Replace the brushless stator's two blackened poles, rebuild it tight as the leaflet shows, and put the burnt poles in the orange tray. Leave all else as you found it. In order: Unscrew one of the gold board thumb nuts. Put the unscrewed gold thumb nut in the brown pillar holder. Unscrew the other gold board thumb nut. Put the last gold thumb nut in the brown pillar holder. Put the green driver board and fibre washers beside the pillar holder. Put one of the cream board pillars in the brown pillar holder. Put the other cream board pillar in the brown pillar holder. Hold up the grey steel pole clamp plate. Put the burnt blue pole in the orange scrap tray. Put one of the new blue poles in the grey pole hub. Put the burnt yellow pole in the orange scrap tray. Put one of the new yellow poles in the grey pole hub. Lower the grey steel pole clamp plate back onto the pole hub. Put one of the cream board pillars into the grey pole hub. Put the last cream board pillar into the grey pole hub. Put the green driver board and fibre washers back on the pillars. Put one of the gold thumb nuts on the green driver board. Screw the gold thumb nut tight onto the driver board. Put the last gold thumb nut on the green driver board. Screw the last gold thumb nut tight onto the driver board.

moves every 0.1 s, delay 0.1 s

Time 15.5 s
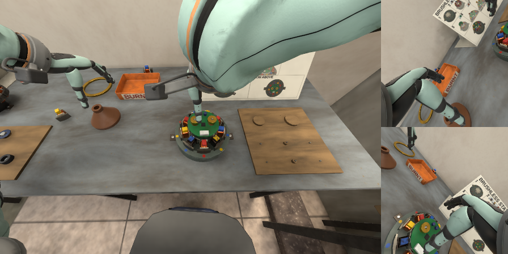C557 R503555304500600500488500599081t513490603i520589604m505589605e575482267 L440556317500600500468500405080t513510603i518411604m503410605e382560272 E503541

R501503499500515500500t500511501i500486501m500489500e486501505
R501506499500523500500t500511501i500486501m500488500e477500506
R501508499500529500500t500513500i500489500m500488500e469498504
R500508499500532500500t500512500i500489500m500488500e462494498
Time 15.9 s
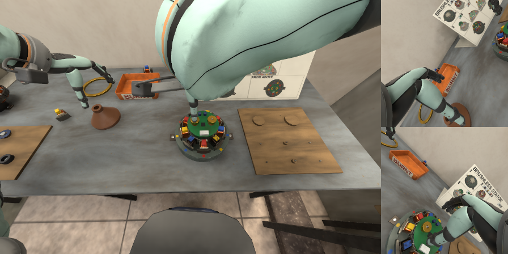C557 R504558305500600500521501598062t513501605i520574606m505577605e565481268 L440556317500600500468500405080t513510603i518411604m503410605e382561272 E503541

R500509499500532499500t500512500i500489500m500488500e459494494
R501508499501532499500t500502500i500500499m500498500e460496493
R501508499501532500500t501515498i500494499m500494499
R501509499500532500500t500501500i500497500m500498500
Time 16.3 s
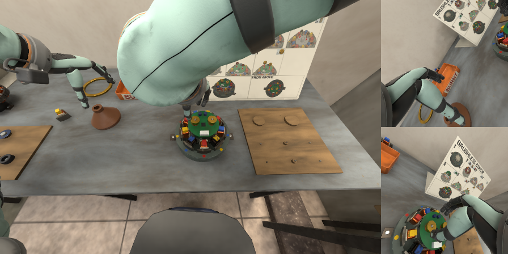C557 R504562305500600500566500575045t513511605i520567605m505569605e548479265 L440556317500600500468500405080t513510603i518411604m503410605e382561272 E503541

R501508499500531500500t500504500m500495500
R501506499500525500500t500509499i500495500m500495499
R501504499500517500500t502528492i499487497m500486496
R502501499500509500500t500505500i500498500m500497500
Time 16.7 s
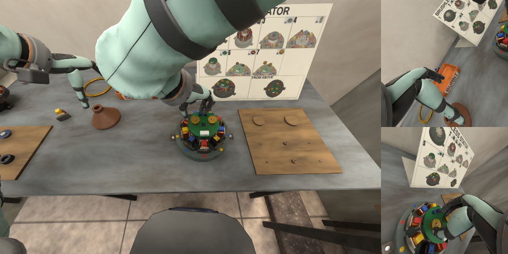C557 R504566305500600500588500547031t513519604i520561605m505563605e539480264 L440556317500600500468500405080t513510603i518411604m503410605e382561272 E503541

Rt499492501i500504500m500502501
R501499498
Rm500504501
hold
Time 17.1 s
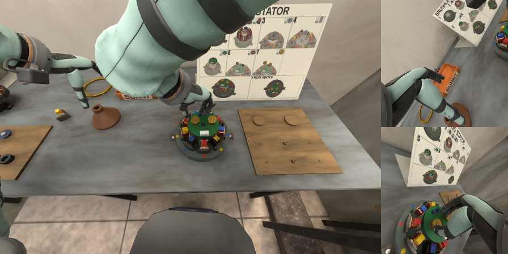C557 R504566305500600500590500543033t512517604i520562605m505562605e536481264 L440556317500600500468500405080t513510603i518411604m503410605e382561272 E503541

hold
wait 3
R501501497
R501503495
R501505495
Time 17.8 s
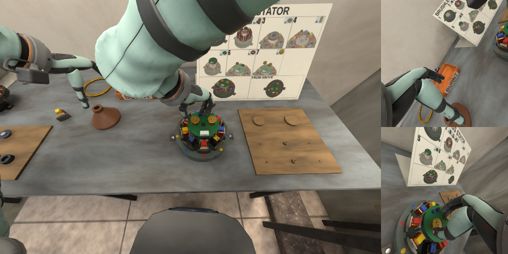C557 R504567304500600500590500543035t512516604i520563605m505563605e536481264 L440556317500600500468500405080t513510603i518411604m503410605e382561272 E503541

R501507497
R501506499
R501504500
hold
